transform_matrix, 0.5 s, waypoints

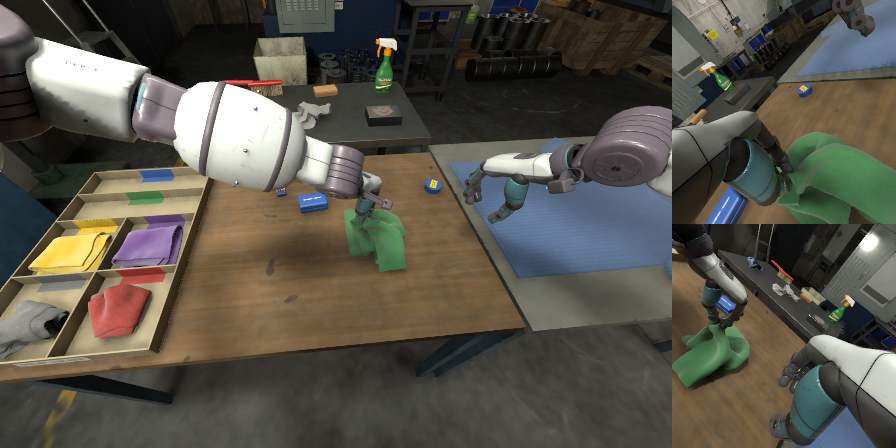R 571 -389 987, 0 0 -100, 95 30 0, 44, tips 21 26 153, 30 90 154, 6 90 154. L 656 -130 893, 1 0 -100, -85 53 -1, 0, tips 19 -48 152, 29 -68 154, 5 -68 154. Base. Head -6 50. Camera 203 -8 1413, 63 -6 -77, -10 -100 0
right matrix: -0.305 0.952 0.002 0.571 0.952 0.305 0.001 -0.389 0.001 0.002 -1.000 0.987; gripper: 0.044; thumb: 0.021 0.026 0.153; index: 0.030 0.090 0.154; middle: 0.006 0.090 0.154
left matrix: -0.533 -0.846 0.008 0.656 -0.846 0.533 0.001 -0.130 -0.005 -0.006 -1.000 0.893; gripper: 0.000; thumb: 0.019 -0.048 0.152; index: 0.029 -0.068 0.154; middle: 0.005 -0.068 0.154
base: 0.000 0.000 0.000
head: -0.099 0.881

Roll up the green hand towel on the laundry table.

right matrix: -0.119 0.993 0.002 0.551 0.993 0.119 -0.001 -0.366 -0.001 0.002 -1.000 0.972
left matrix: -0.788 -0.615 0.002 0.677 -0.615 0.788 0.001 -0.114 -0.002 -0.001 -1.000 0.872; thumb: 0.024 -0.074 0.142; index: 0.029 -0.050 0.147; middle: 0.006 -0.060 0.150
